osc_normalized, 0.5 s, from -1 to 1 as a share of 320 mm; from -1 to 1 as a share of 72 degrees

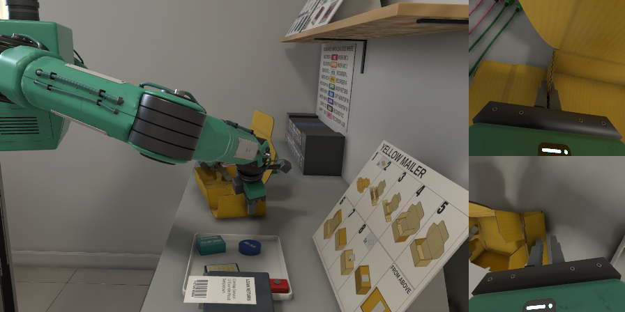R 607 -174 47, 17 44 -88, 7 -90 -43, 16. L 629 149 27, 64 1 -77, 1 -100 -1, 2. Base. Camera 277 -1143 457, 27 93 -25, 96 -27 3

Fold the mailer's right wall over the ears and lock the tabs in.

[0.007, 0.153, 0.085, 0.131, -0.200, 0.045, 0.01, -0.001, 0.001, 0.000, 0.000, 0.000, 0.000, 1.00, 0.000, 0.000, 0.000]
